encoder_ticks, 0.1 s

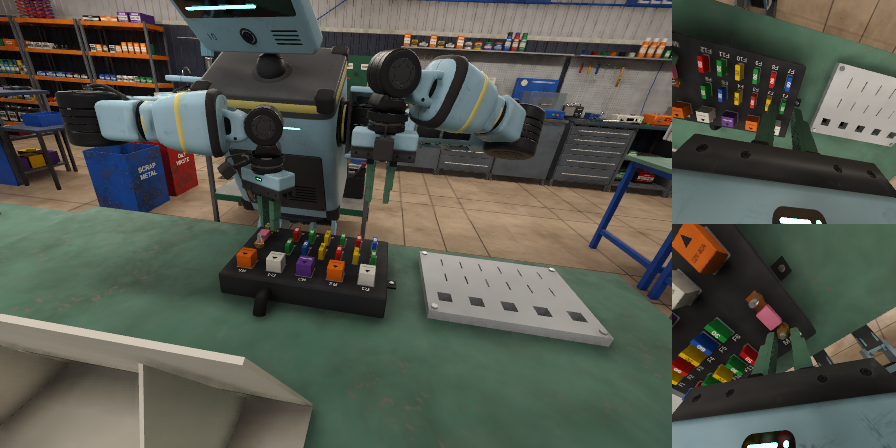R joints 122 3 -89 110 -87 90 134, 340 65 72, 0 0 -100, -44 -90 0, 19. L joints 126 68 -72 132 -71 106 -113, 360 291 171, 0 0 -100, 0 100 0, 21. Torso joints 378. Base. Camera 905 290 371, -89 -12 -44, -16 98 6
3435,2079,1041,3298,1062,3076,3567,19,3482,2820,1224,3547,1236,3253,760,21,378,0,0,2048

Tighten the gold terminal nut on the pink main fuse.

3431,2080,1045,3301,1059,3082,3382,19,3482,2820,1224,3547,1236,3253,760,20,378,0,0,2048
